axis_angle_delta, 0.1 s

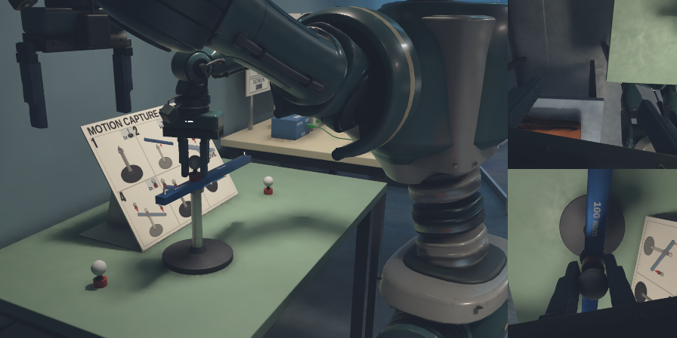R 448 72 195, 0 0 -100, 90 44 0, 28. L 295 415 388, 0 0 -100, 0 -100 0, 110. Base. Camera -262 786 507, 59 -75 -29, -79 -62 0

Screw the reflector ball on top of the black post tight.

right position: 0.0 -0.3 -0.1; rotation: 0.00 0.02 -1.00 25.0; gripper: 1.7
left position: 0.0 -0.1 0.0
base: 0.0 0.0 0.0
